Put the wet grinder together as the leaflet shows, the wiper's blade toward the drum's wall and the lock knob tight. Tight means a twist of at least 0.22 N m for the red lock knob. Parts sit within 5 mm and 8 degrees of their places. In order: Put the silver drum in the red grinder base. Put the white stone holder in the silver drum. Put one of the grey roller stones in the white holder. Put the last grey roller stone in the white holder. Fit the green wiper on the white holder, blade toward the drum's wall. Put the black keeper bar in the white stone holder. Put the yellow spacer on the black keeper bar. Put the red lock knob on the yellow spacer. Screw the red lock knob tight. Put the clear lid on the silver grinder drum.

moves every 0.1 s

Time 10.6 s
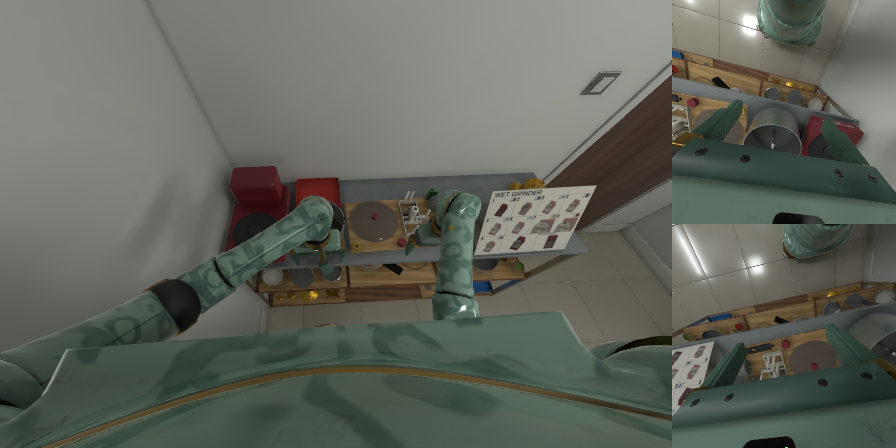C558 R567661325499600500400500491110e551611255 L486654314500600500400500491110e429601269 E496558

hold
R500499500 L500499500
Re502504500 Le499503501
Re503509500 Le499507502
R500499499e504513500 L500499500e499511503
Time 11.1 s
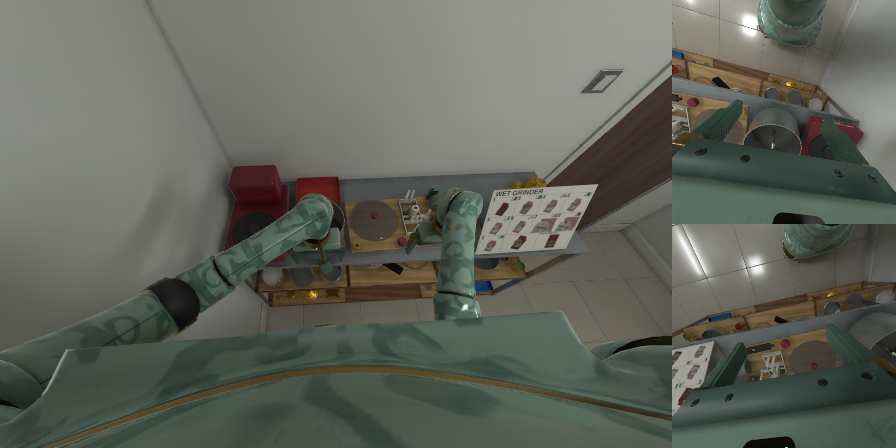C558 R567659325499600501400500491110e551611255 L486652314500600501400500491110e429600270 E496558

Re506515501 Le499512503
Re508517501 Le499514504
Re510519502 Le498515506
Re513520503 Le498516507
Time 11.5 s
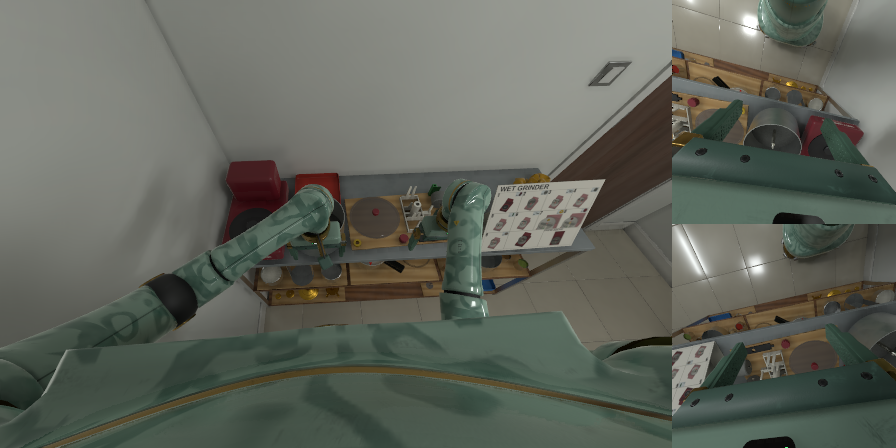C558 R567650325500600501400500491110e554610255 L486644314501600501400501491110e428598271 E496558

Re515520504 Le498515507
Re516519504 Le498514508
R500500500e517517504 Le498512508
Re516513504 L500500499e498509508
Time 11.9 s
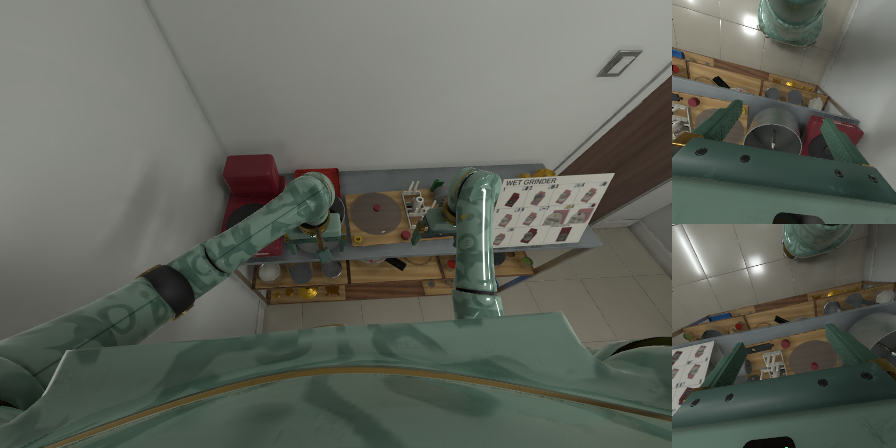C558 R567643325500600501400500491110e561611256 L486636314501600501400501491110e427597274 E496558

Re515510503 L500501499e498507506
R500500500e511507503 Le499505505
R500501500e506504502
hold
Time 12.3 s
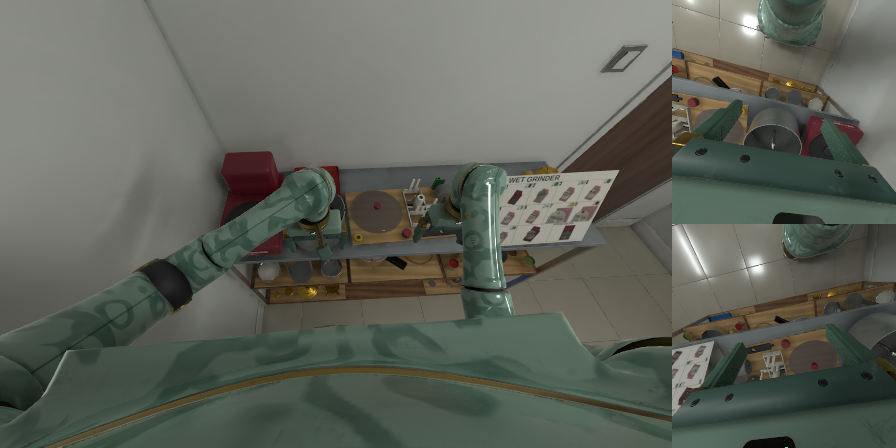C558 R567639325500600501400500491110e566611257 L486633314500600501400500491110e427595276 E496558

hold
hold
R499498502500496500480 L500498502500500500480
R498495505500490500500 L499496506
R496491510500482500500 L500495508500499500500
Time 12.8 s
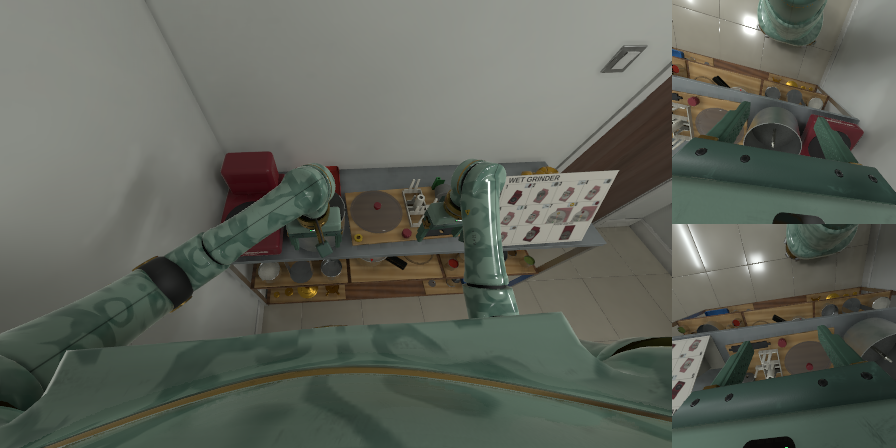C558 R566638327500600500402500480090e568610259 L486632315500600500400500491090e427595277 E496558

R493488515500474500500 L500494510
R492486519500468500500 L501491513500499500500
R491485520500464501500 L501489517500499500500
R491484521500463501500e518484526 L500487520500499500500
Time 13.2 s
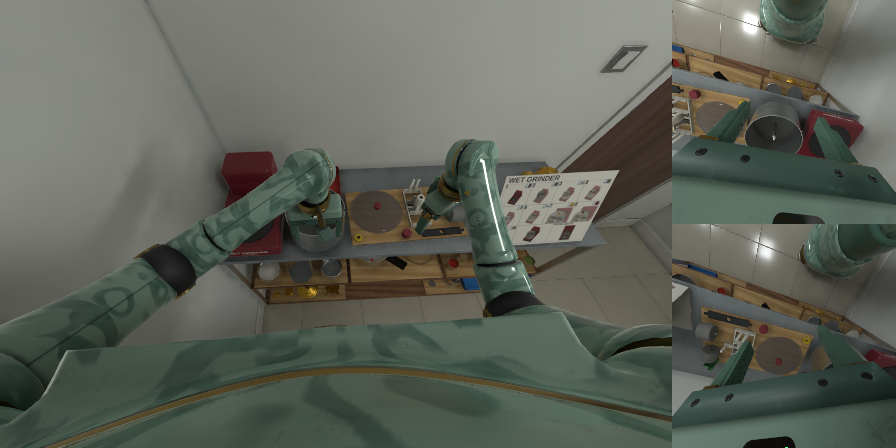C558 R563632335499600500423499436090e576605268 L486628322500600500401500490090e428591281 E496558

R491484522500463500500e515483526 L499485522500498500500
R490484522501463500500e510483526 L499483525
R489484521501463501500 L500483526500499500500
R489483521500463501500 L500483525500498500500
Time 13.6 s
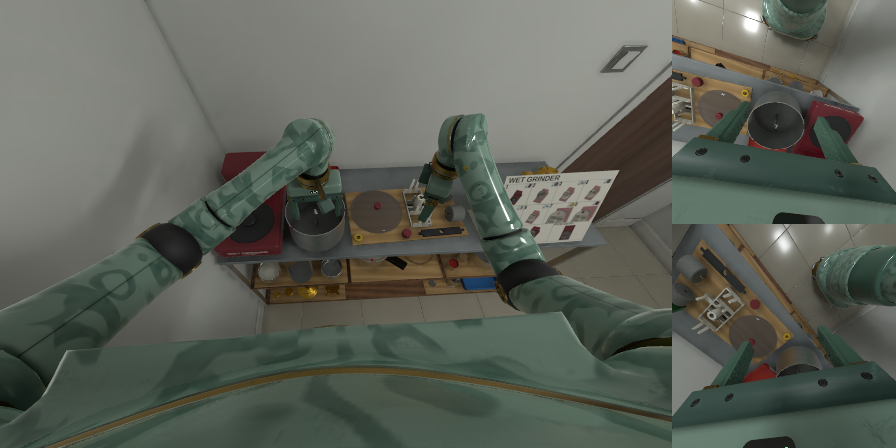C558 R558625345499600499469499405090e581598280 L486621332500600500401500487090e432585288 E496558

R490483521500464500500 L500484524501498500500
R491483521501464500500 L500484524501498500500e511487510
R490483521501463501500 L499484525e513486510
R490483521500463501500 L500484525500498500500e513484510
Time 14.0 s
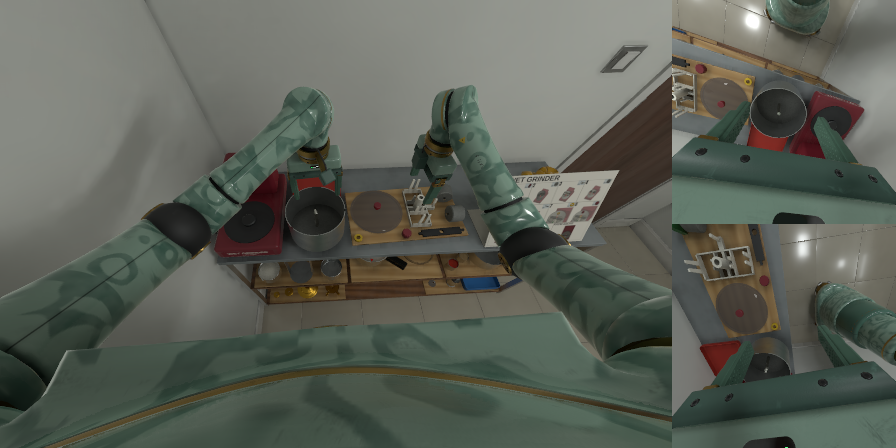C558 R553618354500600499524499403090e581589290 L486614343500600500401500485090e436578293 E496558

R490483521500463500500 L501484525
R489484520501463500500e489483519 L501484525501498500500
R489484520501463501500e484486517 L501484524
R489484520501464501500e482485517 L500485522501499500500
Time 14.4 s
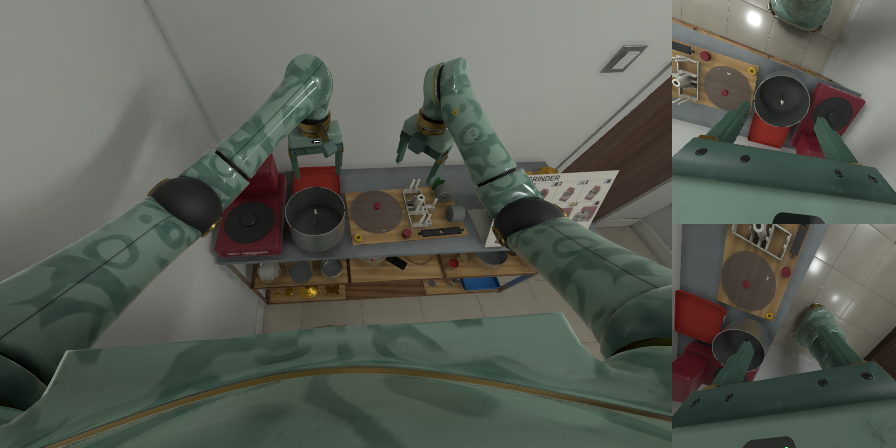C558 R548611363500600499572499431090e577581299 L486607354500600500402500482090e443570298 E496558

R490484521501464500500e481483517 L499487520501498500500
R490483522501463500500e479482516 L498488520
R490483521501463500500e478482515 L499489518
R491483520501465500500e479480514 L499489516501499500500
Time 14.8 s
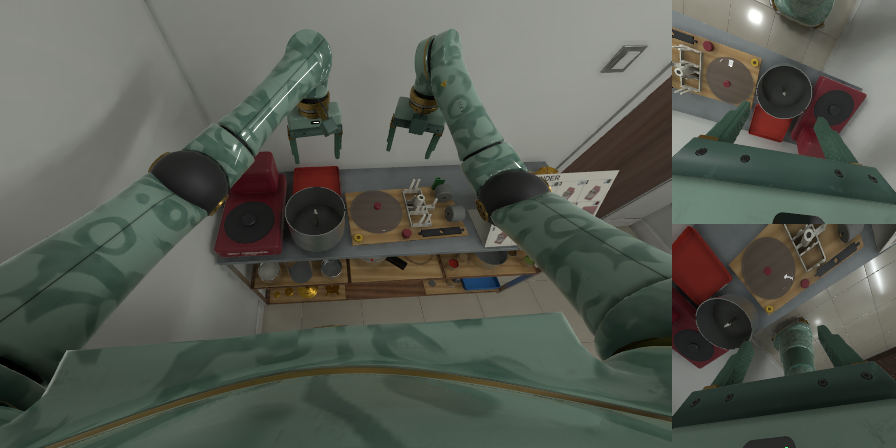C558 R544605373500600499598500479090e568573306 L486603362500600500402500481090e448560301 E496558

R492484518501468500500e479480513 L500490513
R494487514500473500500e482482510 L501493509
R496490511500479500500e485485507 L500495507500499500500
R497493508501486500500e490490504 L500495505
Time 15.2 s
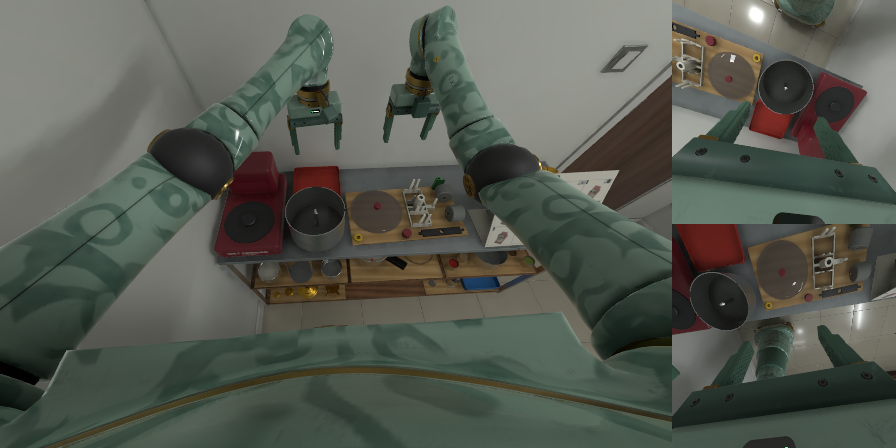C558 R541599379500600499599500516090e560564311 L485600367500600500402500479090e453553303 E496558

R497496505501492500500e493494502 L501496504
R499498501501496499500e496499501
R500499500 L500499500
hold
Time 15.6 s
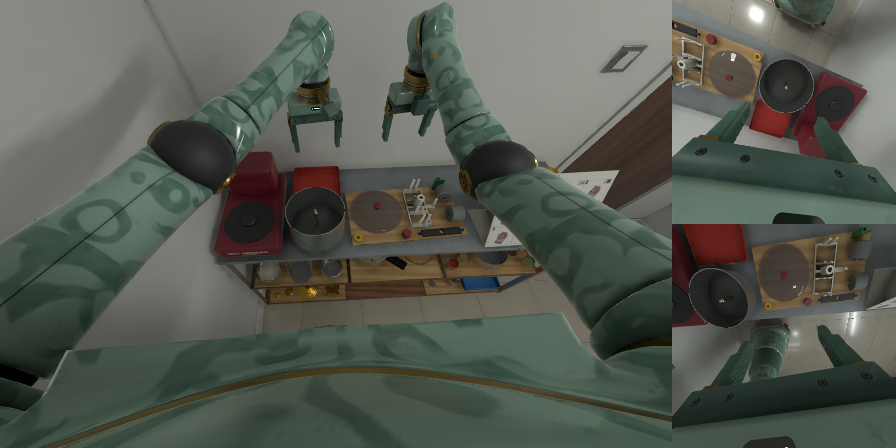C558 R541599379501600500598499522090e558563311 L485599368500600500402500479090e454551303 E496558

hold
B500500501
B500496507
B500488520
B500479534
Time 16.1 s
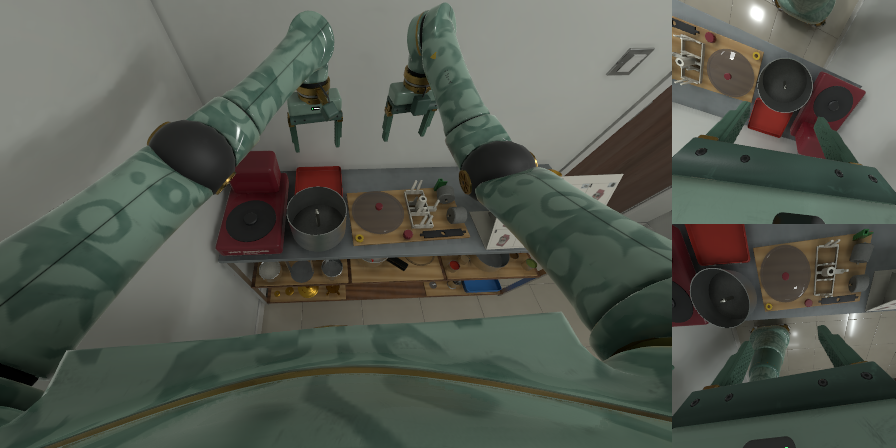C558 R541599379501600500598499522090e558563311 L486599368500600500402500479090e455551303 E496558

B501472546
B501466557
B502460566
B502457571
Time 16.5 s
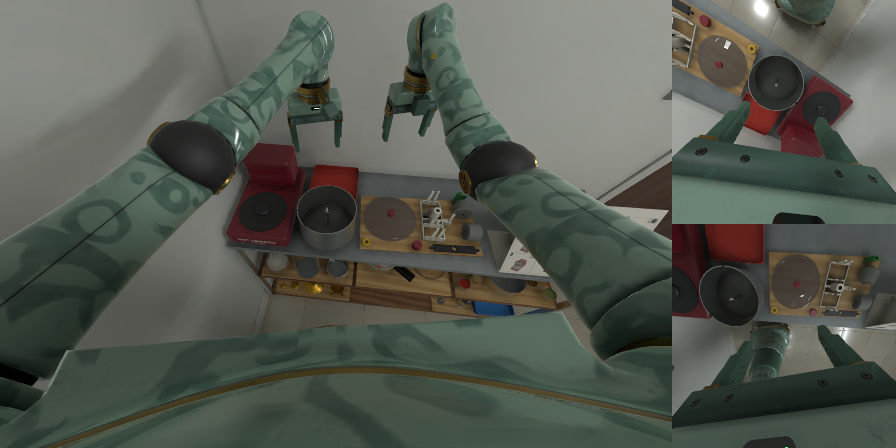C558 R541599380501600500598499522090e558563311 L486599368500600500402500479090e454551303 E496558

B502456573
B503457573
B503458570
B502462563
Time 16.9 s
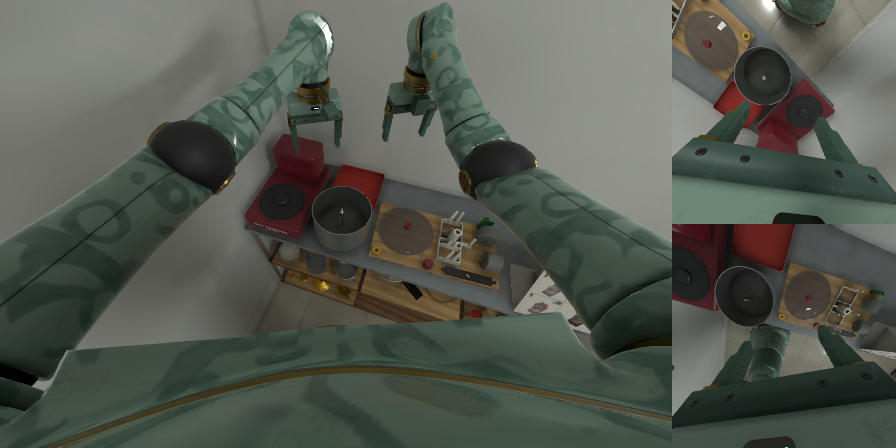C558 R541599380501600500598499522090e557563313 L485599368500600500402500479090e454551302 E496558

B501468554
B500474544
B500482529
B500490516
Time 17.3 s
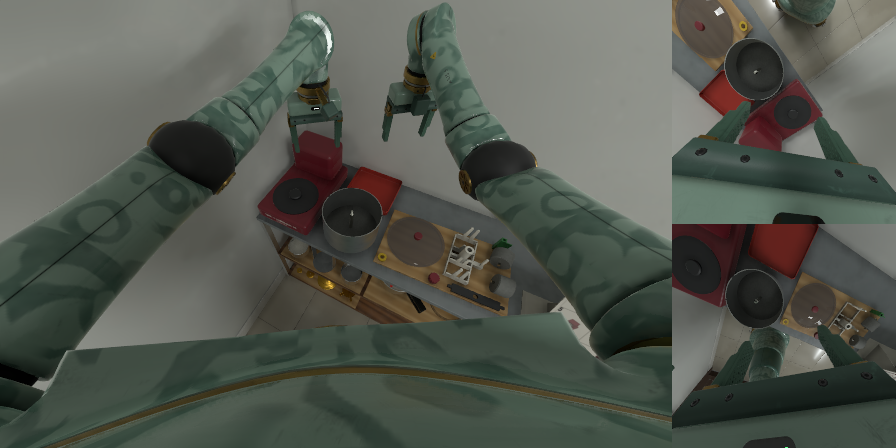C558 R541599379501600500598499522090e557563311 L485599368500600500402500479090e454551303 E496558

hold
hold
hold
hold
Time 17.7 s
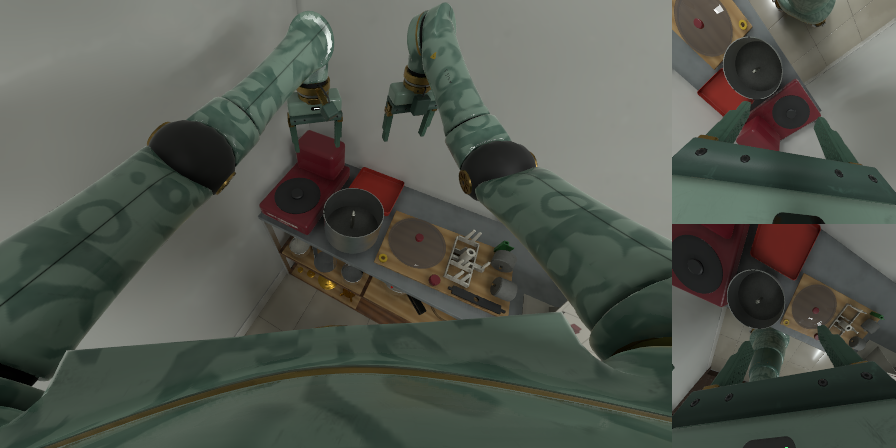C558 R541599379501600500598499522090e558563311 L486599367500600500402500479090e454551303 E496558

hold
hold
hold
hold
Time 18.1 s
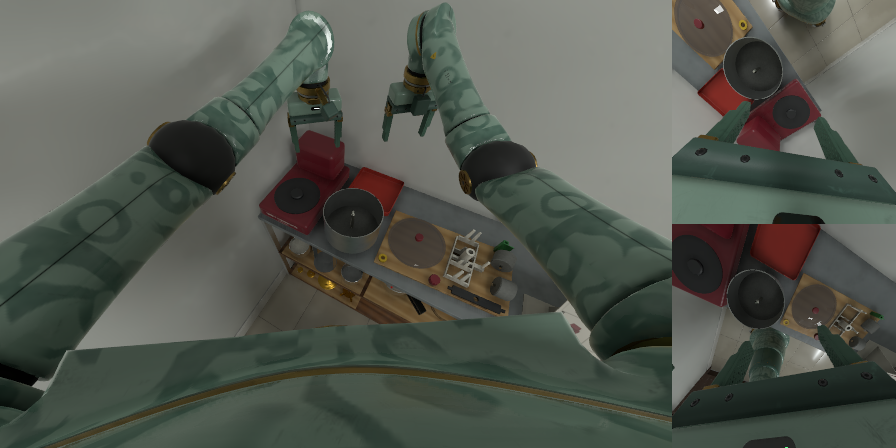C558 R541599379501600500598499522090e557563311 L485599367500600500402500479090e454551303 E496558

R500500499 L500501499
R500504499e497505500 L500504499e501505500
R500508500e495511500 L500508499e501511500
R500513500e495515500 L500512500e502516500
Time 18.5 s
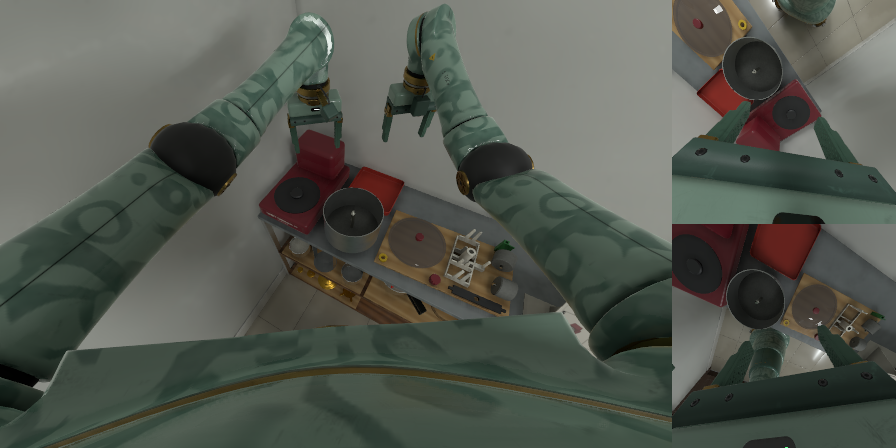C558 R541599379501600500598499522090e556565311 L485600367500600500402500479090e454552303 E496558

R500516500e496519500 L500516500e502519500
R499519499e496522500 L500519500e501522500
R500523499e496525499 L500523499e500525500
R500525499e495525499 L500525499e501526500
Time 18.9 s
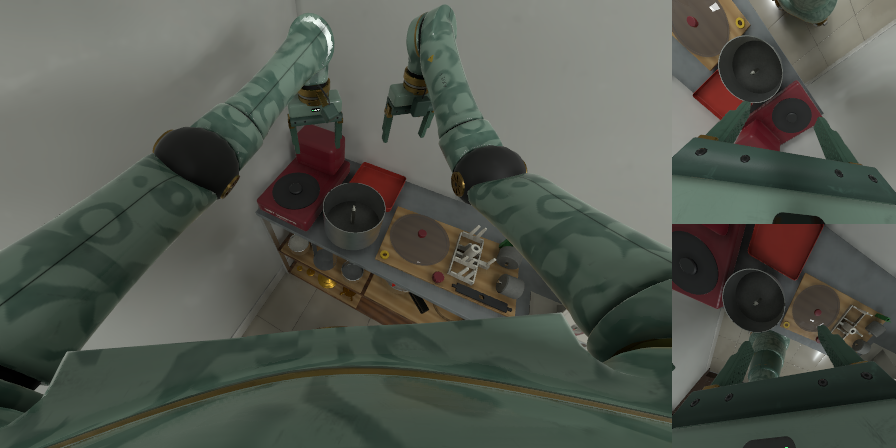C558 R541600379501600500598499522090e555566310 L486600367500600500402500479090e455554302 E496558

R500524499e496524499 L499524500e501525500
R500519500e498521501 L500520500e500522501
R500518500e499521501 L500518500e499522501
R500519499e498522501 L500519499e500524501
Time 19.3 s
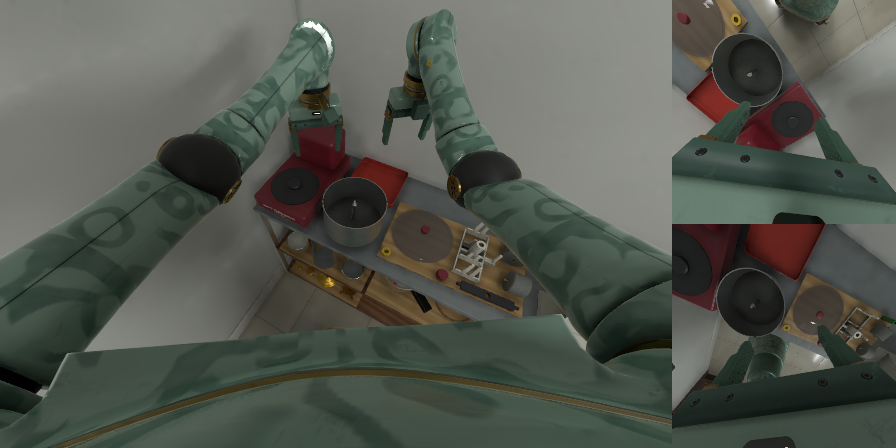C558 R541601378501600500598499522090e554566309 L486601366500600500402500479090e455554302 E496558

R500519499e498522501 L500519499e500523501
R500518500e499521501 L500518499e500522501
R500519499e500521501 L499518499e500523501
R500518499e499521501 L500518500e500522501
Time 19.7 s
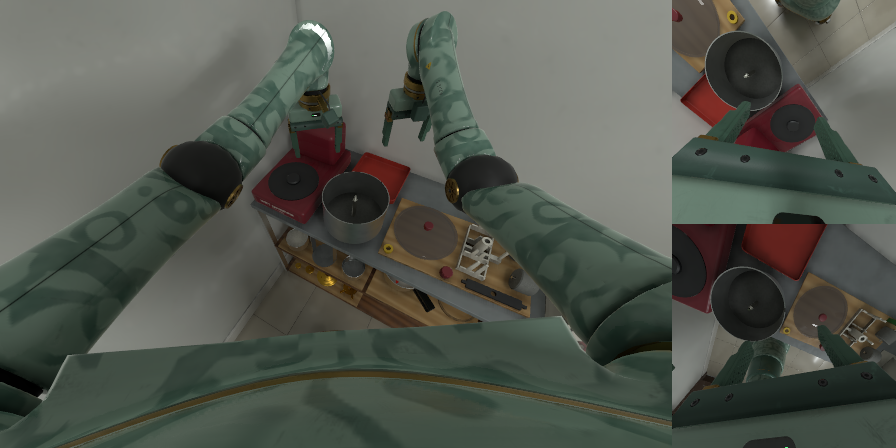C558 R541601377501600500598499522090e553568308 L486601365500600500402500479090e455557301 E496558

R500519500e499521502 L500519500e500522502
R500519500e500522502 L500519499e500523502
R500518500e500522502 L500518499e499523502
R500519499e500522502 L500518499e500523502
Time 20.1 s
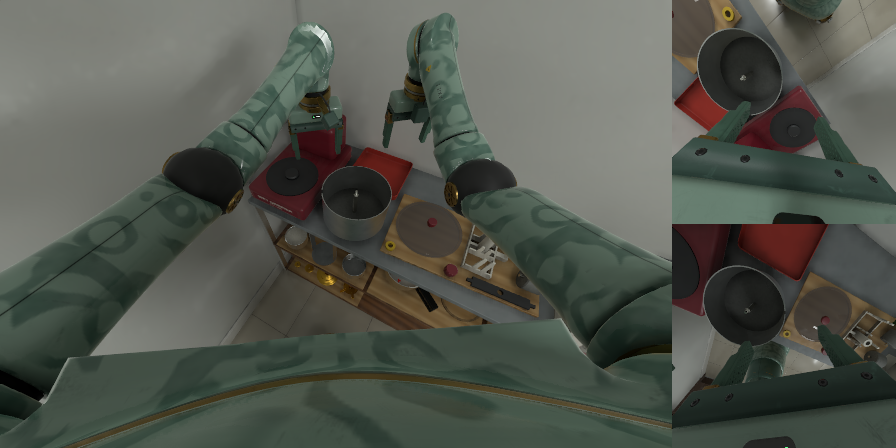C558 R541601376501600500598499522090e553570308 L486602364500600500402500479090e454559300 E496558

R500517499e501521502 L500517499e500523502
R500517499e501521502 L500517500e500523502
R500517500e501522502 L500519500e500523502
R500520499e500523502 L500520499e500525502
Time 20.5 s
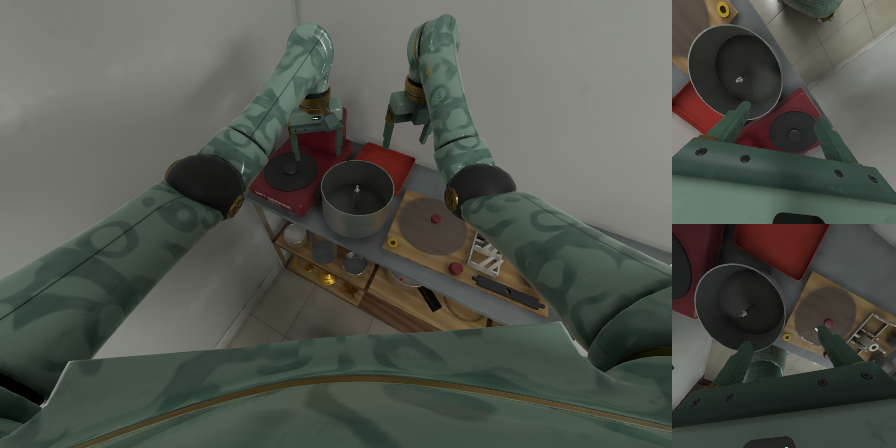C558 R541601374501600500598499522090e554570306 L486601362500600500402500479090e454560299 E496558

R500520499e501523502 L500520499e500525502
R500518499e502522503 L500518500e500524502
R500517500e503521504 L500517499e501524502
R500518500e504521503 L500518499e500524502
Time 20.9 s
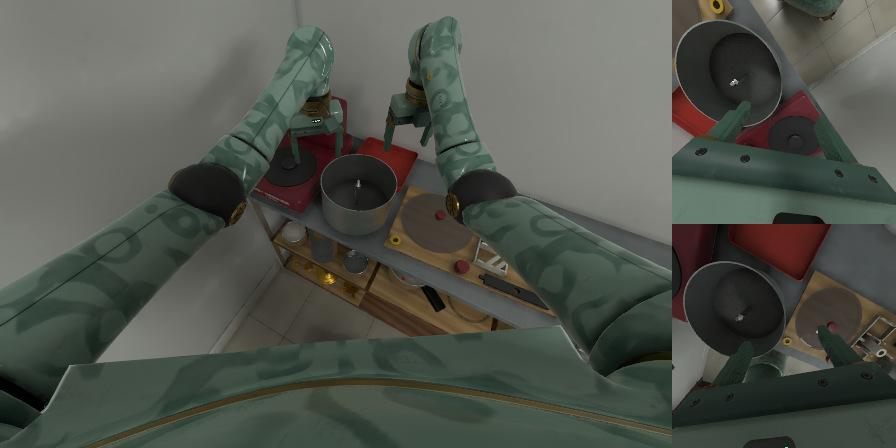C558 R541601372501600500598499522090e555572305 L486601360500600500402500479090e455563297 E496558

R500517500e507520504 L500518499499500500500e500523502
R500519499e511521504 L500519499e501525503
R500519499e513521505 L500519500e501526502
R500519499e513521504 L500519500e500526502
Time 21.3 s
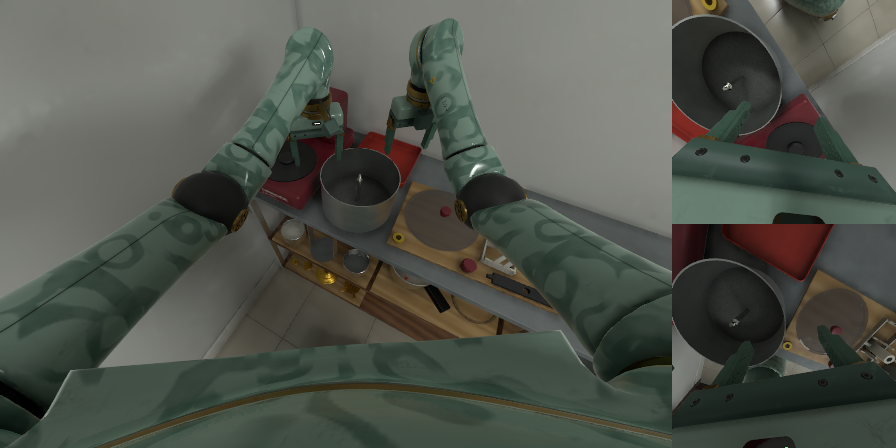C558 R542601370501600500598499522090e559573304 L486601358500600499402500479090e455565296 E496558

R500519500e512520505 L500519499e500527502
R500519499e512520505 L500519499e500527502
R500518499e512520505 L500518500e500527503
R500515499e513519506 L500515500e500526504
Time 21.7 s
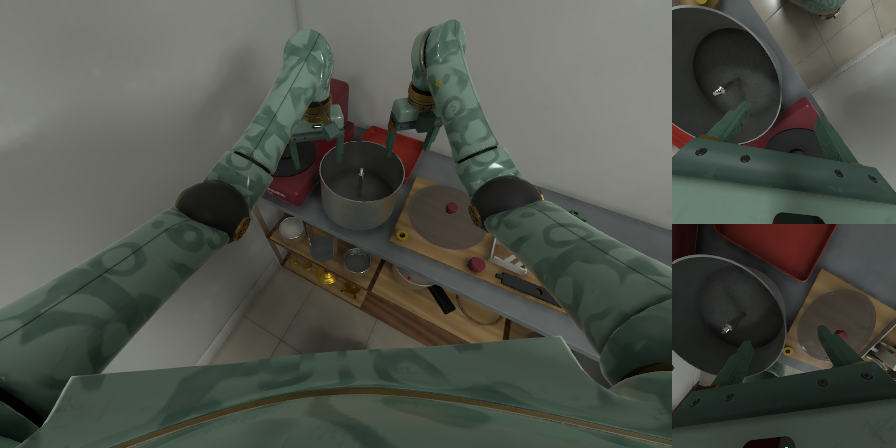C558 R542601367501600500598499522090e565573303 L487601355500600499402500479090e455568294 E496558

R500511499e513515506 L500511499501500500500e499523504
R500506499e508509504 L500506499e498514503
R500502499e503503502 L500502499e497504502
hold
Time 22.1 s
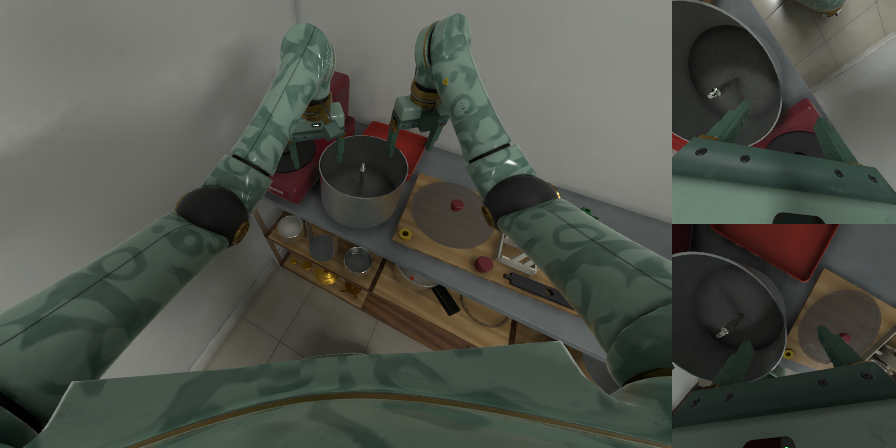C558 R542598364501600500598499522090e569572303 L487598353500600500402500479090e455569293 E496558

hold
hold
hold
R500505502 L500505501
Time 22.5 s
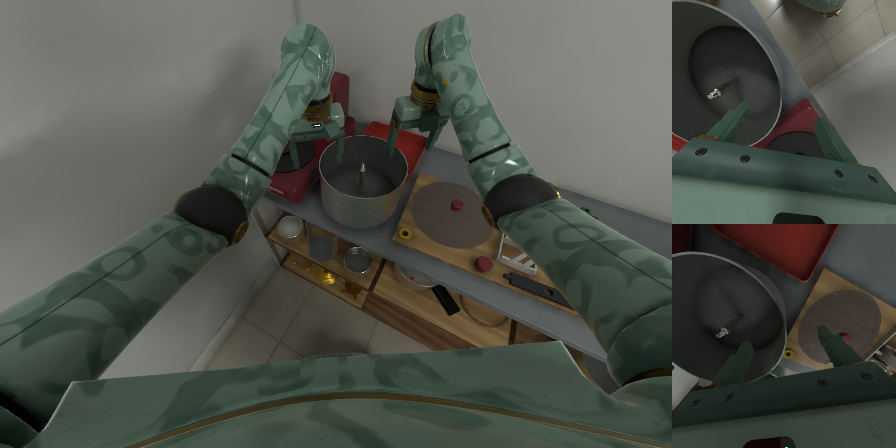C558 R542598365501600500598499522090e569572303 L487599353500600500402500479090e454569293 E496558

R500511504 L500512504
R499520506 L501521507e495498502
R499527506500501500500 L501528508e494499502
R499529503 L499529505
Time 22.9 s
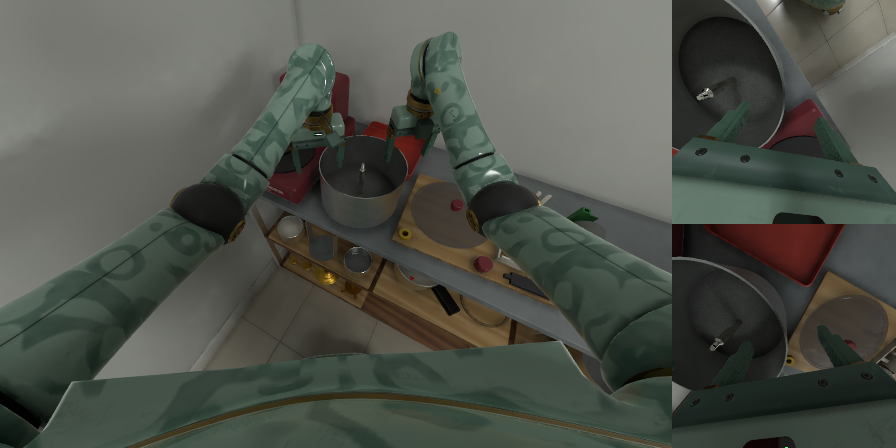C558 R542606367500600499598500521090e562576301 L487607355500600500402500479090e453568294 E496558

R500526501 L499525502
R500518500 L499518500
R500511500 L500511499
hold
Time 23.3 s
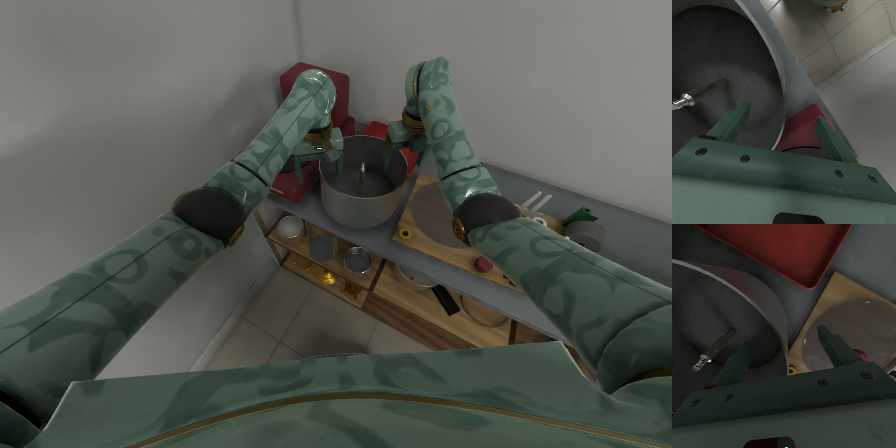C558 R542615367500600499598500521090e558579299 L487615356500600500402500479090e453570293 E496558

R500501499 L500501499
hold
hold
hold
R501503500500500500460 L500503500500500500460
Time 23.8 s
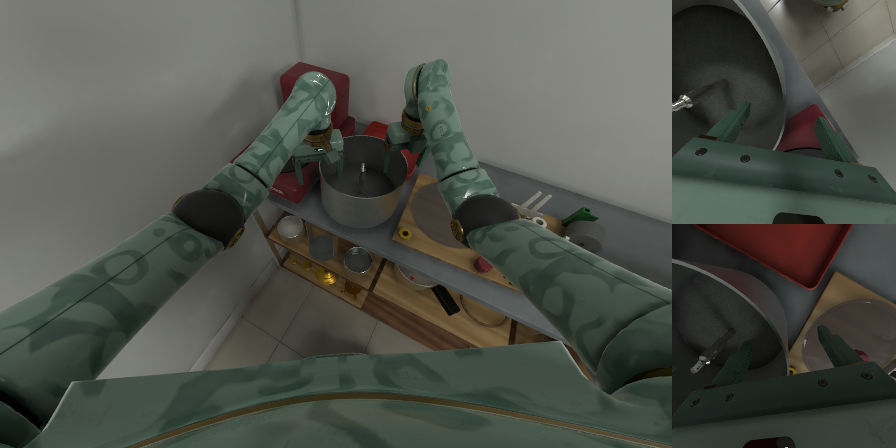C558 R542615367501600500598499521090e558580299 L487616356500600500402500479090e453570293 E496558

R502506499500500500460 L501506500500500500460
R501507499500500500460 L501506500500500499460
R500505499500500500473 L501505499501501499476
R500502499 L500503499
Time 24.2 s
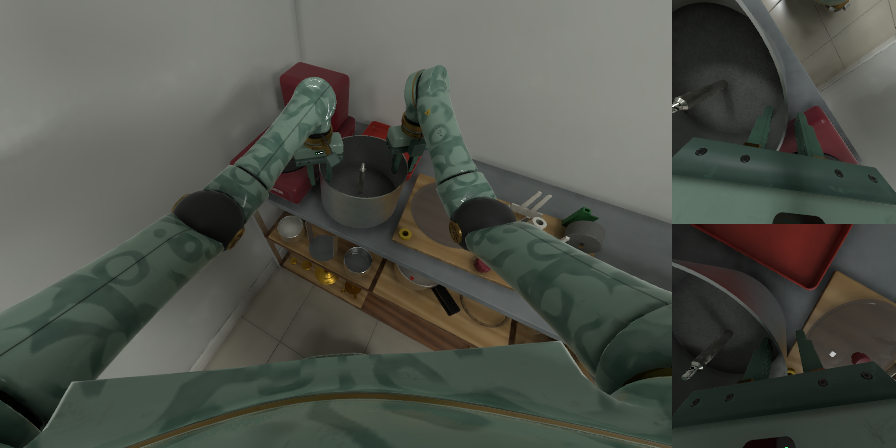C558 R542618367501600499598500521030e557581298 L487618356501600501402501480030e452571292 E496558

L500501500500500500500
hold
R500500500500499500470 L500499499500500500470
hold
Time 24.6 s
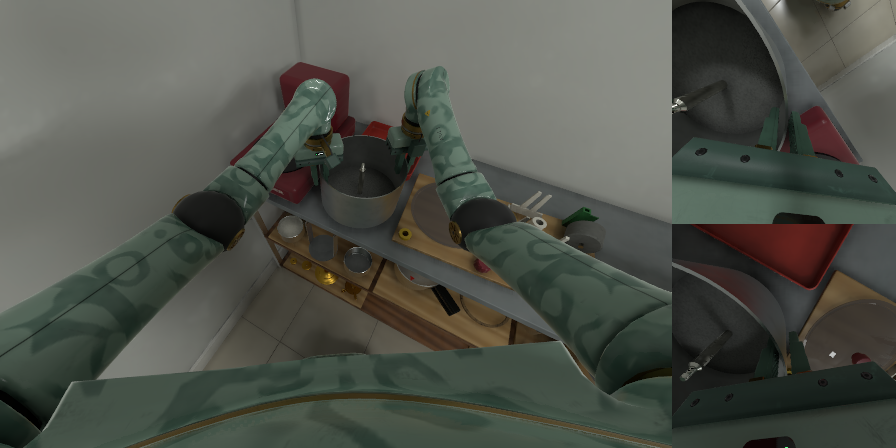C558 R542618367500600499598500521003e557581298 L487619356501600500402501480003e453571292 E496558

R501499500
L498500500
hold
hold
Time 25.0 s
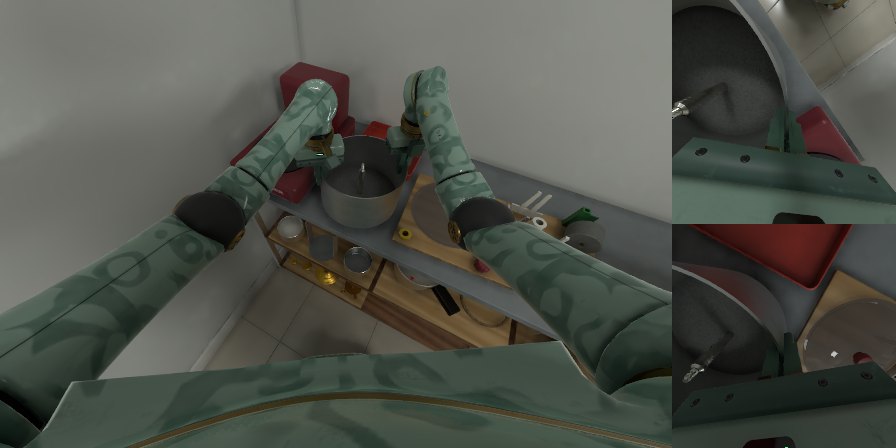C558 R542618367501600499598500519003e557580298 L487619356501600500402501482003e453571292 E496558

R501495499 L498496501
R501490499 L498491501
R501479499 L498481500
R501468499 L498469500
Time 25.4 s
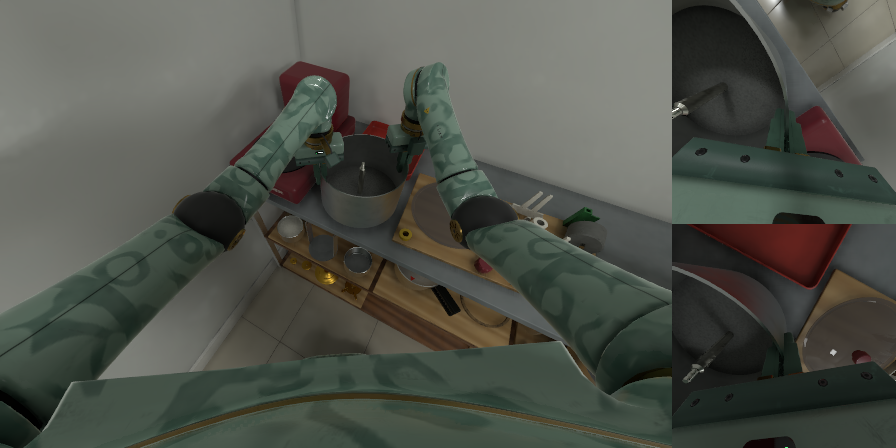C558 R542616367501600498598499519003e558579298 L487616355501600499402501482003e453571292 E496558

R501458500 L498458500
R500453500502498501500 L497452501e494481509
R500451500 L497450502e488475513
R500453500 L497453502e486473513
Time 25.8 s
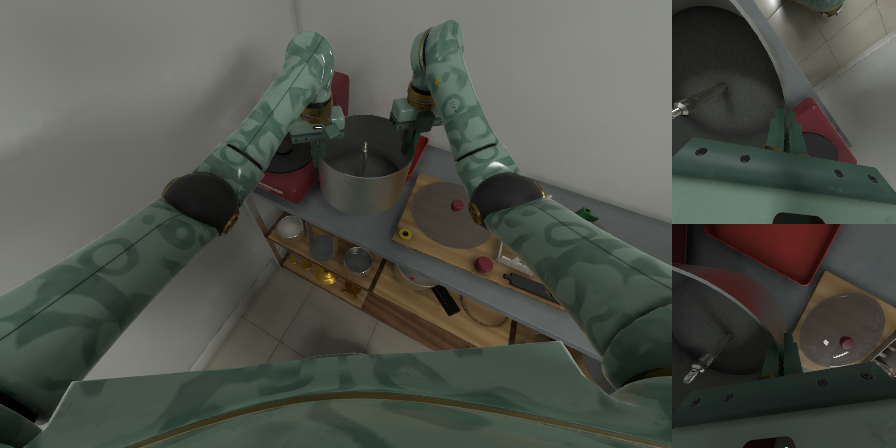C558 R542599367501600498598500519003e564571303 L487600355501600498402500481003e451564296 E496558

R501459499 L498459501e488474511
R501466499 L498466501e489476509
R502475498 L498475501e492482506
R501482498 L498482501e494487504
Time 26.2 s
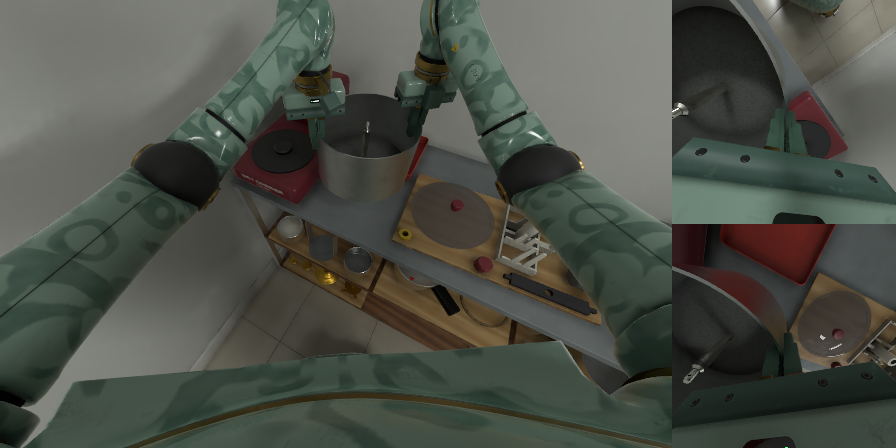C558 R542588367501600499598499519003e570561307 L487588355501600499402501482003e447555299 E496558

hold
L498492500
hold
hold
B501500501
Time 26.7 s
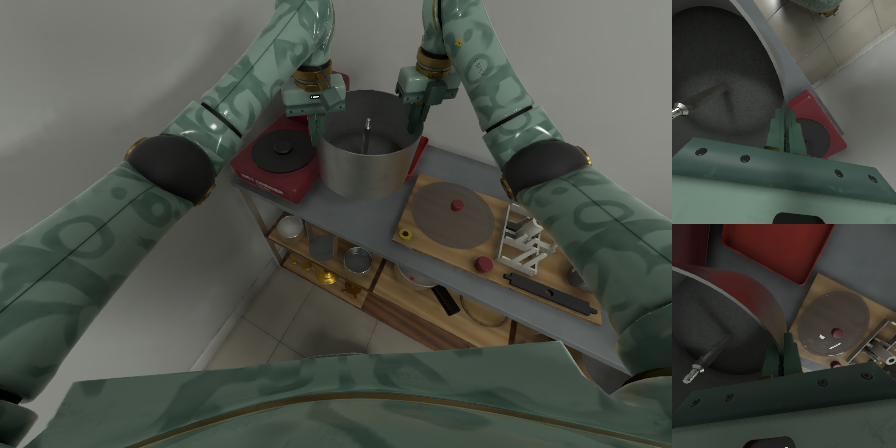C558 R542586367501600499598500519003e571560307 L487587355501600500402501482003e447554299 E496558

B502500503
B505499507
B508499510
R501494499 B510499514
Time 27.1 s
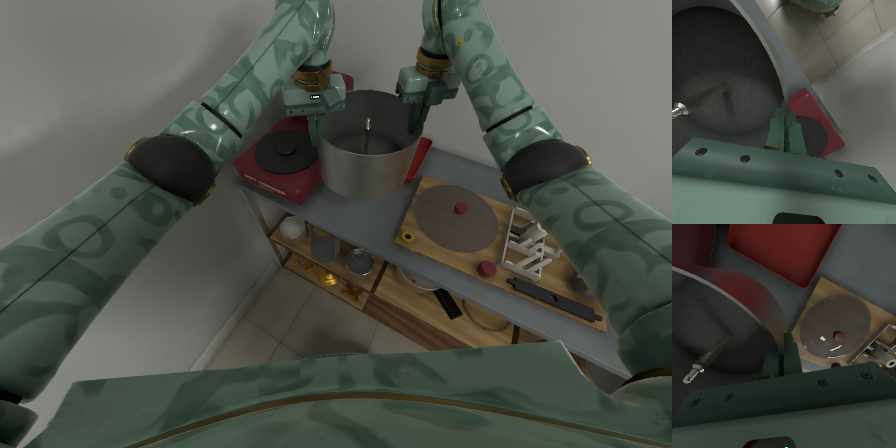C558 R542586367501600499598500519003e571560307 L487587355501600500402501482003e447554300 E496558

B512499517
B515499520
B517499522
B518499524
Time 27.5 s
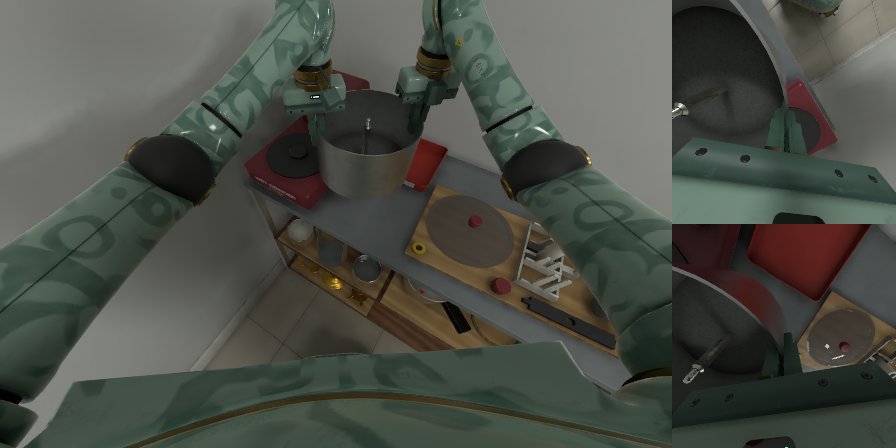C558 R542586367501600499598500519003e571560307 L487587355501600500402501482003e447554299 E496558

B519499526
B520499528
B521498529
B522498529
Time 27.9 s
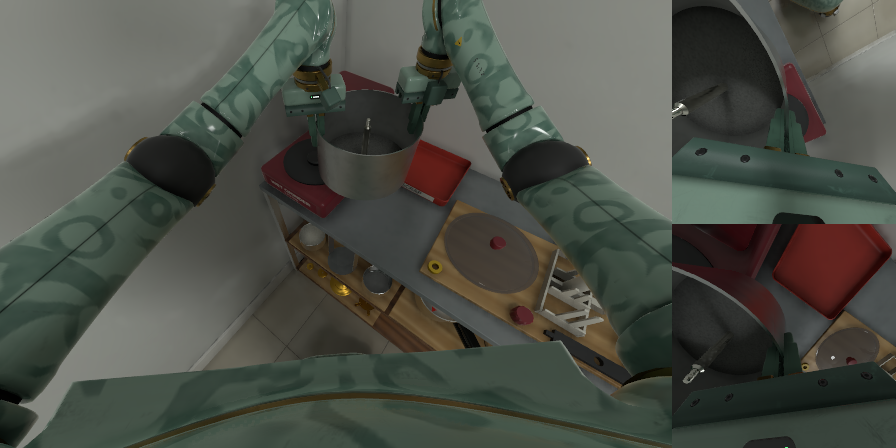C558 R542586367501600499598499519003e571560307 L487587355501600500402501482003e447554299 E496558

B522499529
B521499528
B520499527
B519498527
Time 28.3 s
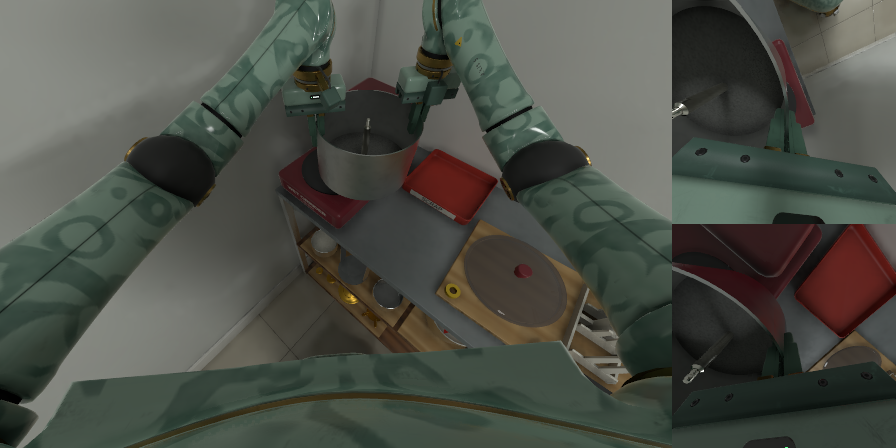C558 R542586367501600499598499519003e571560307 L487587355501600500402501482003e447554299 E496558

B518498524
B517499522
B515499520
B512499517
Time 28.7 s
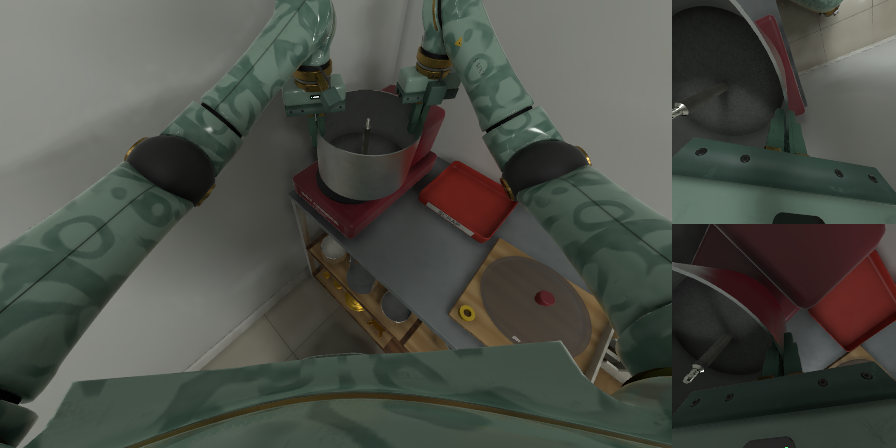C558 R542586367501600499598500519003e571560307 L487587355501600500402501482003e447554299 E496558

B510499513
B508500510
B505500507
hold
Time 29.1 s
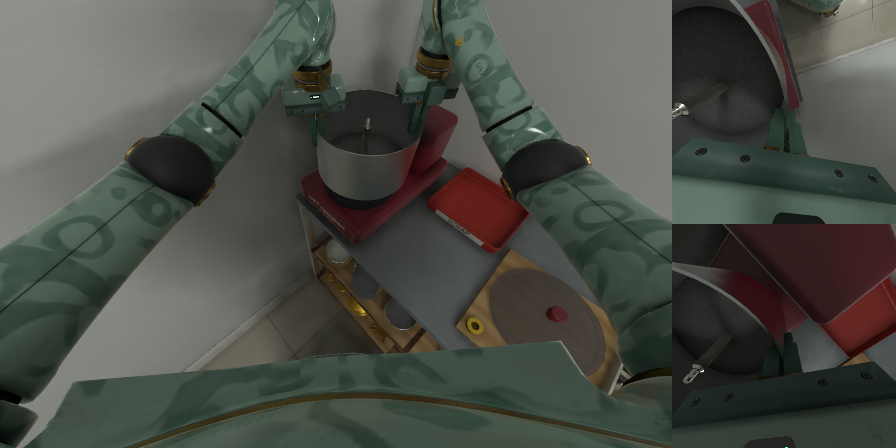C558 R542586367501600499598500519003e571560307 L487587355501600500402501482003e447554299 E496558

hold
L499492499
hold
hold
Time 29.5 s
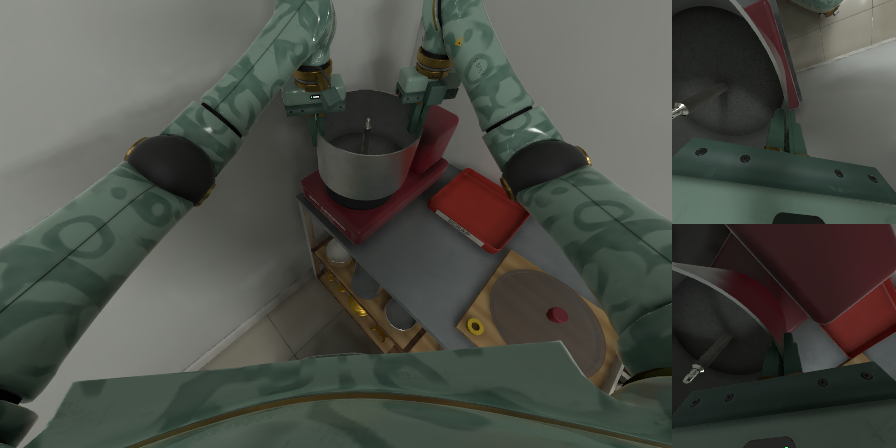C558 R542586367501600499598500519003e571560307 L487587355501600500402501482003e447554299 E496558

R501493498
hold
hold
hold
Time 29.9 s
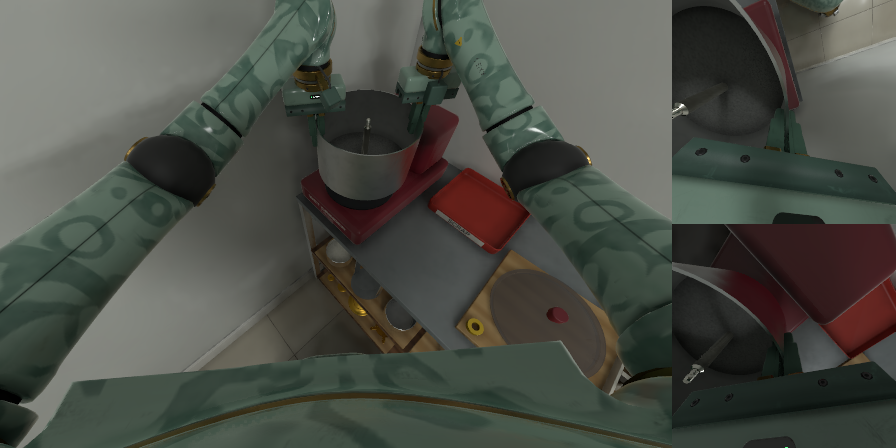C558 R542586367501600499598499519003e571560307 L487587355501600500402501482003e447554299 E496558

R500498498500500500500 L500498498500500500500
hold
hold
hold
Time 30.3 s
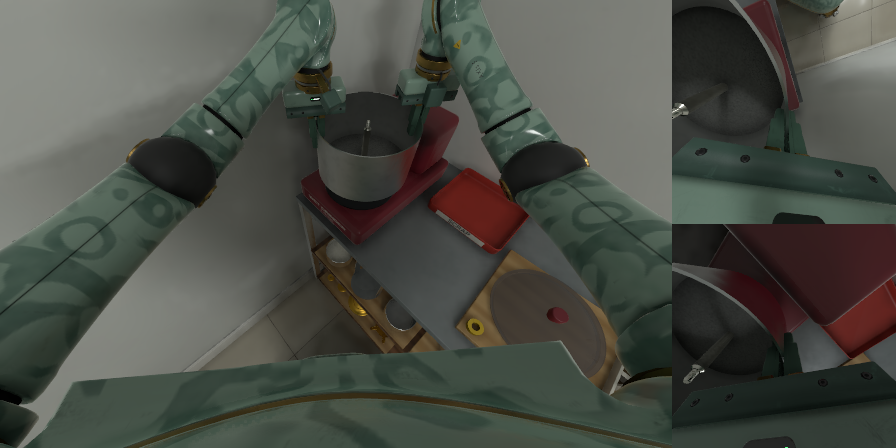C558 R542587367501600498598500519003e571561307 L487588355501600499402500482003e447554299 E496558

hold
R499499498 L499499499
R499504499 L498504499
R498509499 L498509499e494501500
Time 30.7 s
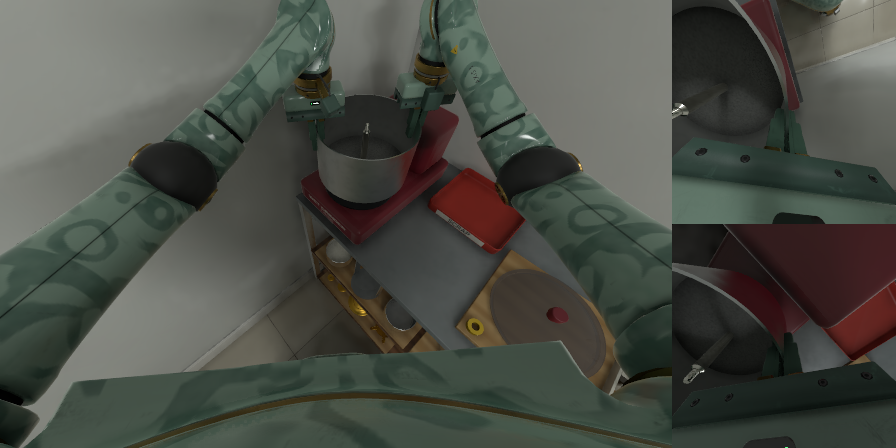C558 R541590368501600499598499519003e570563306 L487590355501600500402501482003e447555299 E496558

R499507498 L498507499
R499505497 L499505498
R500504498 L500504498
R500504498 L500504498
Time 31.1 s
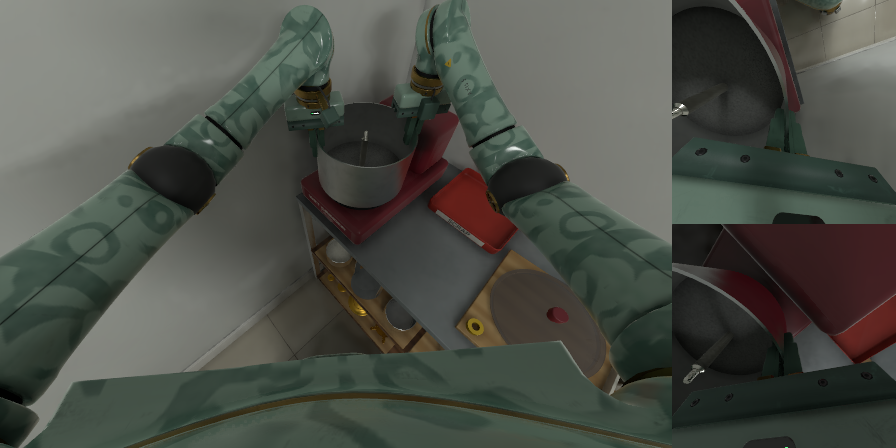C558 R541595368501600499598500519003e568566305 L487595356501600500402501482003e446557299 E496558

R500503498 L500503499
R500502498 L499502499
R500500498 L500501498
R500497498
